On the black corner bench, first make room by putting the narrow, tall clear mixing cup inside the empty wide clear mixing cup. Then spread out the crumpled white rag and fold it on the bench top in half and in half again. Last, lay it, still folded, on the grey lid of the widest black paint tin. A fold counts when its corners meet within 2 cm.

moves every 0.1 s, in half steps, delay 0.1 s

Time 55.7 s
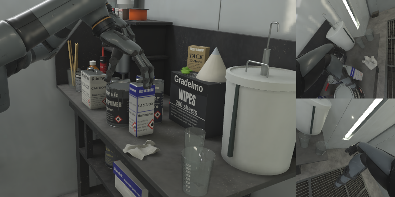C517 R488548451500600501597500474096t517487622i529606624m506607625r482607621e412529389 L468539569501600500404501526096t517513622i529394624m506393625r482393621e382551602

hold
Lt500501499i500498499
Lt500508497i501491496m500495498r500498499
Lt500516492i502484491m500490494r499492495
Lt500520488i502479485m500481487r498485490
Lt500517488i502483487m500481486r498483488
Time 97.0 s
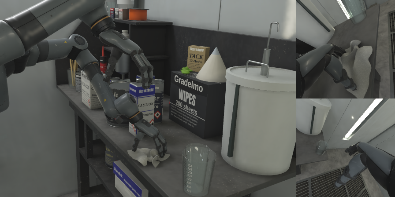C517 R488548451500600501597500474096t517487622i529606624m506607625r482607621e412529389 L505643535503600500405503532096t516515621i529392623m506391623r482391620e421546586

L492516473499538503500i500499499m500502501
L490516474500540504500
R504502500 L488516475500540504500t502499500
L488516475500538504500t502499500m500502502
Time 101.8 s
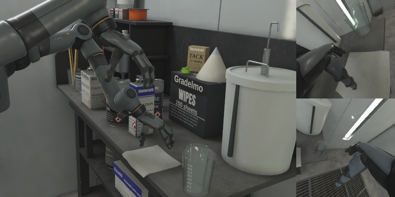C517 R488548450500600501597500474096t517487622i529606623m506607625r482607621e412529389 L512630526516599501404515524096t517513622i529395624m506393624r482393621e427534579

L481498489499466494500
L483496488499464494500
L483496488497464495500
L485496487499466494500
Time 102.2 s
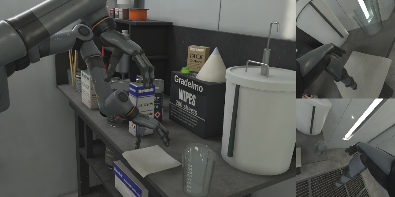C517 R488548450500600501597500474096t517487622i529606624m506607625r482607621e412529389 L508630523519598505402519498096t517513622i529395624m506393624r482393621e428535578

L483496488500466496500
L484496490500464496500
L483496488499464494500e524504475
L483498488499466494500e526504470
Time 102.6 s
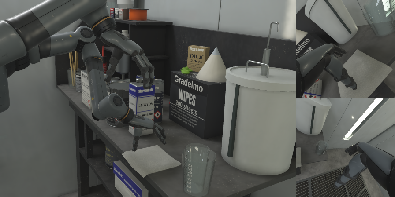C517 R488548451500600501597500474096t517487622i529606624m506607625r482607621e412529389 L505629521521597509407523471096t517513622i529395624m506393624r482393621e432537575

L484496490499466494500
L488496493500474496500
hold
hold
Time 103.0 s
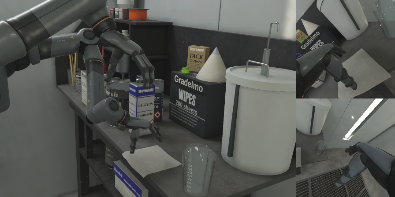C517 R488548450500600501597500474096t517487622i529606624m506607625r482607621e412529389 L502628519523597512416526452096t517513622i529395624m506393624r482393621e436538569

hold
L500500500
hold
R499500498 Lr500501500
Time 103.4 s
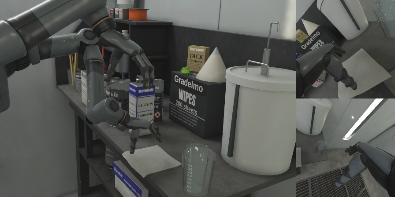C517 R488548451500600501597500474096t517487622i529606624m506607625r482607621e412529389 L502628519523597513416526453096t517513622i529395624m506393624r482393621e437538569

Lr502520501
Lr504551488
Lr505563459
Lr503543448
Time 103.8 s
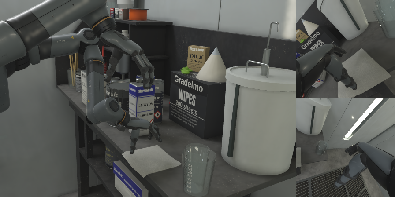C517 R488548450500600501597500474096t517487622i529606623m506607625r482607621e412529389 L502628519523597513416526453096t517513622i529395624m506393624r485431617e437538569

Lr501516460
hold
Lr500500495
Lr500500498
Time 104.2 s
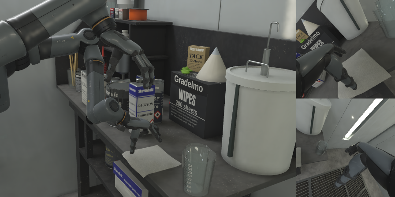C517 R488548450500600501597500474096t517487622i529606624m506607625r482607621e412529389 L502628519523597513416526453096t517513622i529395624m506393624r487460569e437538569

L499500498e494520512
Le488544521
L500502500500498500500e485554525
Re499502498 Le483552524
